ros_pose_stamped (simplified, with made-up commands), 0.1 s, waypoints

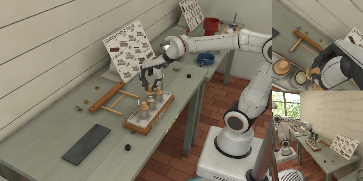R 517 -78 991, 1 0 -100, 99 -13 1, 15, tips 22 48 176, 34 83 177, 9 84 178, -14 60 80, -31 59 72. Camera 95 1032 1772, 34 -75 -56, -91 -41 0
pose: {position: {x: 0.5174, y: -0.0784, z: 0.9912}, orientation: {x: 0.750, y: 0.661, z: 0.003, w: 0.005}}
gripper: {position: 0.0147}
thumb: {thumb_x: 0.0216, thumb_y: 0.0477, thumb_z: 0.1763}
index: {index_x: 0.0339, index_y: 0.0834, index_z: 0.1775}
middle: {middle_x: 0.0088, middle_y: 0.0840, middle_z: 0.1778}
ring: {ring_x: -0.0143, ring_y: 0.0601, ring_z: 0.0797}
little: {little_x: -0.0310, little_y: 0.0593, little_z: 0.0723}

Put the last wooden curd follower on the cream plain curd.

pose: {position: {x: 0.5022, y: -0.0540, z: 0.9819}, orientation: {x: 0.748, y: 0.664, z: 0.006, w: -0.006}}
gripper: {position: 0.0003}
thumb: {thumb_x: 0.0225, thumb_y: 0.0585, thumb_z: 0.1734}
index: {index_x: 0.0329, index_y: 0.0786, index_z: 0.1759}
middle: {middle_x: 0.0085, middle_y: 0.0782, middle_z: 0.1756}
ring: {ring_x: -0.0146, ring_y: 0.0604, ring_z: 0.0793}
little: {little_x: -0.0302, little_y: 0.0587, little_z: 0.0723}
